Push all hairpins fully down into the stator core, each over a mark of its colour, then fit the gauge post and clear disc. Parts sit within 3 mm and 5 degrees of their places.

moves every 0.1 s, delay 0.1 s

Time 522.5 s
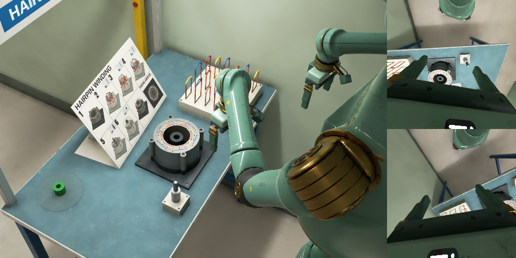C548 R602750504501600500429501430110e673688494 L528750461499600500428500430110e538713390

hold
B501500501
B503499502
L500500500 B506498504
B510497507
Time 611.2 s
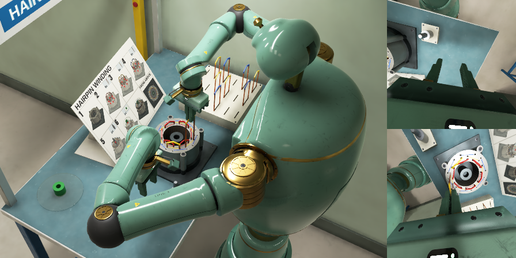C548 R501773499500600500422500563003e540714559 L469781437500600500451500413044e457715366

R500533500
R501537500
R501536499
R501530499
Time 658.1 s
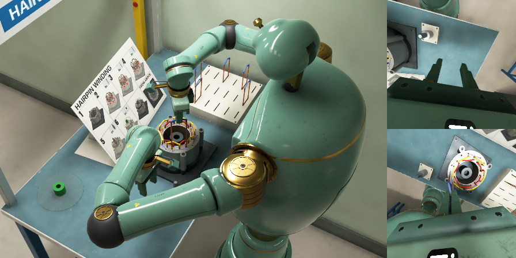C548 R492766492500600500481500598003e532723550 L469781437500600500451500413044e457715366

R501503500
R500505500
R500508500
R501513500
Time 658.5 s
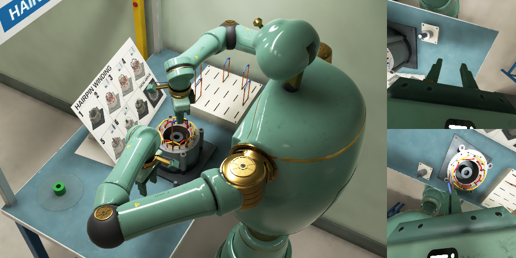C548 R492768492500600500481500598003e533724550 L469781437500600500451500413044e457715366

R501520500
R500527500e504511500
R500533500e505513500
R500537500500500501500
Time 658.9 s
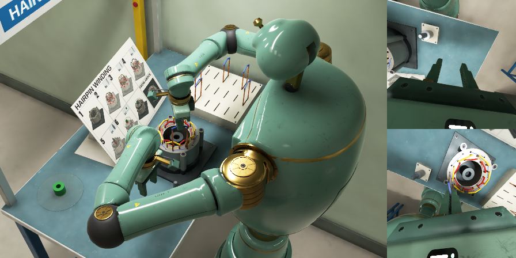C548 R492776492501600500481500598003e534728550 L469781437500600500451500413044e457715366

R500535500e504514498
R500530501e503509499
R500522501
R500514500501500500516
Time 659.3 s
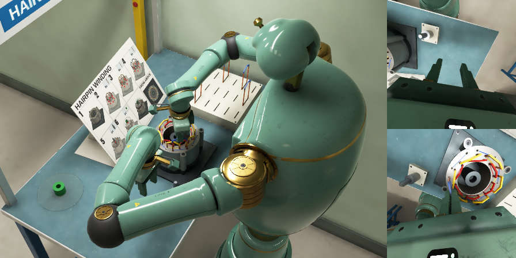C548 R492792492500600500481500598003e536734549 L469781437500600500451500413044e457715366

R500506500
hold
R501500500
hold
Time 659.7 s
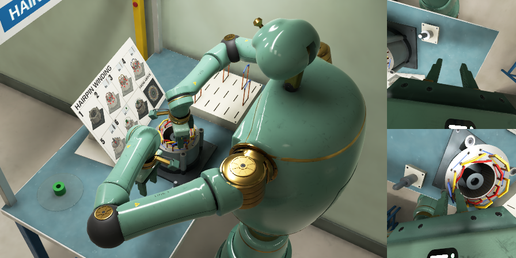C548 R492796492500600501481499598019e536736549 L469781437500600500451500413044e457715366

hold
hold
R501488500
R501477504500499500500
R505479520500494500500
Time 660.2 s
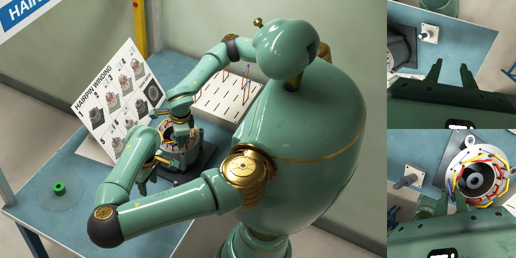C548 R493794492500600501481499598019e536735549 L469781437500600500451500413044e457715366

R508488537500489500500
R511495547499485500500
R511499551499483499500
R511501550500483499500
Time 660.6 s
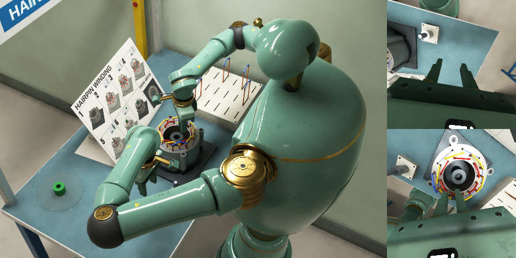C548 R495788506499600500467500594019e544728559 L469781437500600500451500413044e457715366

R511501550501483500500
R512501549500483500500
R511501551500483499500
R511501550501483499500
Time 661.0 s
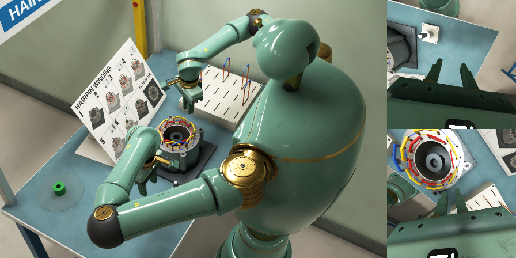C548 R500788528499600500443500582019e559723569 L469781437500600500451500413044e457715366

R511501550501483500500
R511500549500483500500
R511501550500483500500
R511501549500484500500
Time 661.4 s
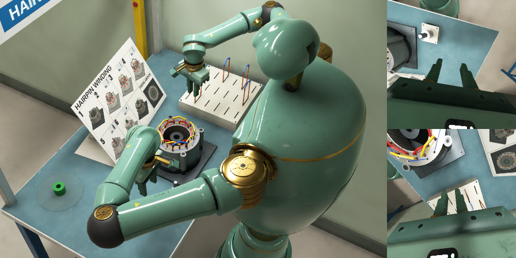C548 R504789550500600500424500565019e571719574 L469781437500600500451500413044e457715366

R511501547500486500500
R508500537501492500500
R506500526501497500500
R503500513
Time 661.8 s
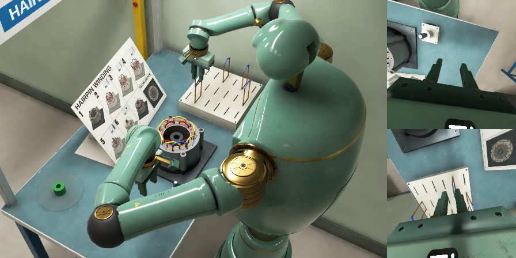C548 R508789570500600500413500549019e578717575 L469781437500600500451500413044e457715366

hold
R500499500
hold
hold
hold
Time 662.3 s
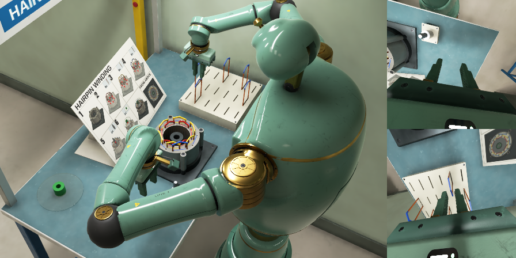C548 R509789574500600500413499549019e579716575 L469781437500600500451500413044e457715366

R500500499
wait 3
R501506499
R501513498
R501517498
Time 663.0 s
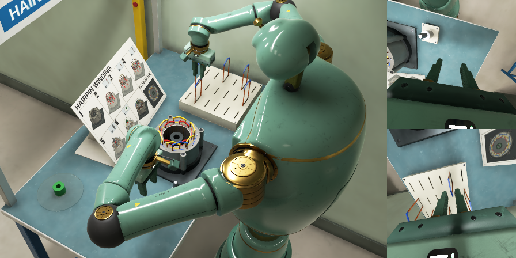C548 R509790573500600500413499549019e579717575 L469781437500600500451500413044e457715366

R501515499
R500510500
R500504500
hold
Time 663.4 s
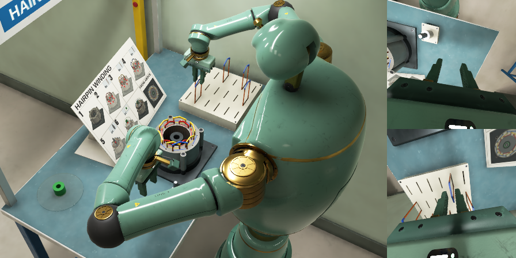C548 R509797573500600500413500549019e578720575 L469781437500600500451500413044e457715366

hold
R501499500500500500482
hold
R500500500
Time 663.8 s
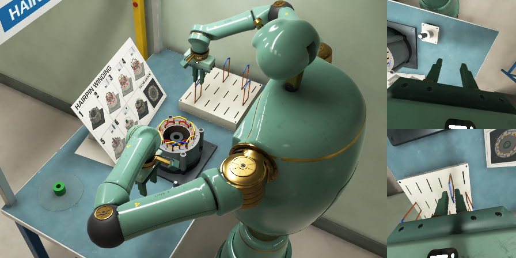C548 R509797573500600500413500549003e578720575 L469781437500600500451500413044e457715366

R500500500
R500498500
R501489500
R501476500
R500462499
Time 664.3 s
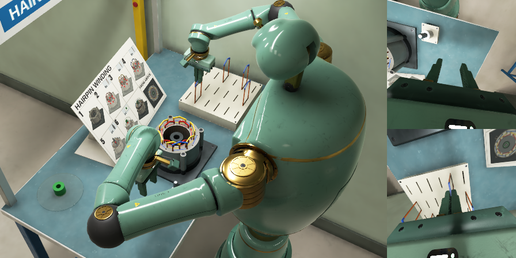C548 R509795573500600500413499549003e578719575 L469781437500600500451500413044e457715366

R500452499
R501447500
R500445499500499499500
R500447493500497499500
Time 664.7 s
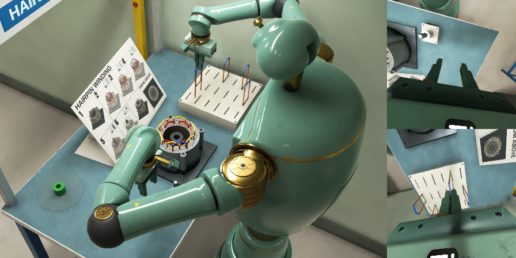C548 R509776573499600501413499549003e581711576 L469781437500600500451500413044e457715366

R499451484500497499500
R498465468499497500500
R497481453499497500500
R496492447500497499500
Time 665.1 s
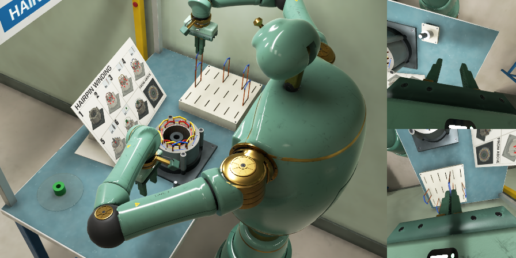C548 R509756566499600500411499545003e580703576 L469781437500600500451500413044e457715366

R495496445500497499500
R495498444499496500500
R496498444499496500500
R497497444500497500500
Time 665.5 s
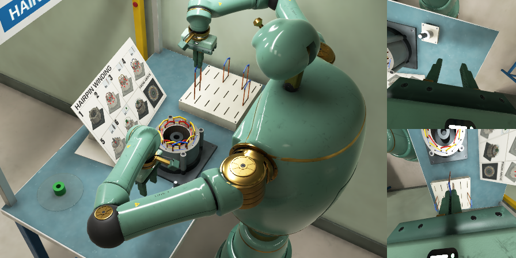C548 R507754542500600501408500540003e571701574 L469781437500600500451500413044e457715366

R497497444500497500500
R496498444499497500500
R496499446499497500500
R497501453499497500500
